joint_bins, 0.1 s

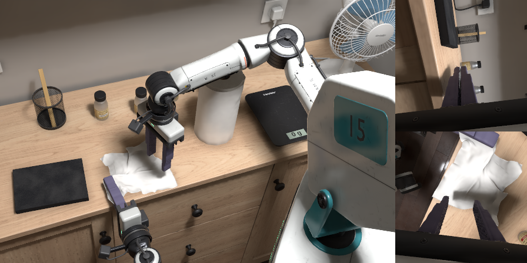R joints 114 38 -119 92 -71 77 -18, 500 -219 904, 0 1 -100, 90 -44 -1, 53. L joints 38 16 -69 88 -42 -22 -6, 593 -116 865, 76 -65 -5, 4 -3 100, 2. Torso joints 305. Camera 176 516 1962, 19 -62 -76, -92 -39 9

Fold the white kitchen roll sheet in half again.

123 124 133 116 128 132 96 99 128 128 128 128 128 128 128 0 128
